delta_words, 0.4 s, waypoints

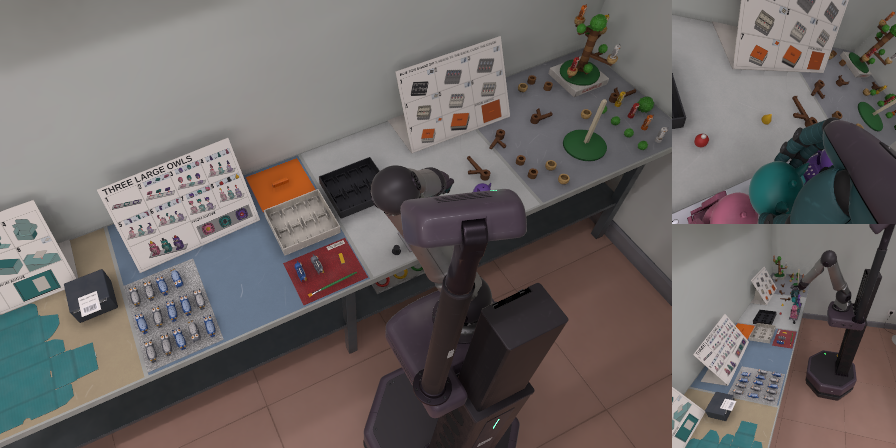R 221 1343 1057, -4 100 2, 44 -1 90, 45, tips 15 15 124, 23 75 125, 6 76 125, -10 43 56, -22 42 51. Base. Camera 1526, -4 81 58, 100 5 0

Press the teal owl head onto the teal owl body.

R right 79 down 38 away 26 tipaway 1 cw 23 close 15t503530493i498484496m500486496r500499500l500500500 B500500500
